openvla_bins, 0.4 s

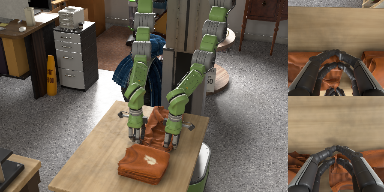R -31 207 1639, 3 87 49, 33 -47 82, 0, tips 18 -4 147, 18 5 148, -18 7 145, -18 -9 145. L 127 226 1585, -6 86 51, -33 47 -82, 0, tips 19 3 147, 18 -6 148, -18 -4 145, -18 11 147. Base. Camera 1024, 1 -86 -50

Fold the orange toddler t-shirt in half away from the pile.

132 99 126 123 127 129 0 128 131 126 128 124 124 128 124 125 128 132 125 133 102 129 124 127 130 0 128 128 128 128 128 128 128 128 128 128 128 128 128 128 128
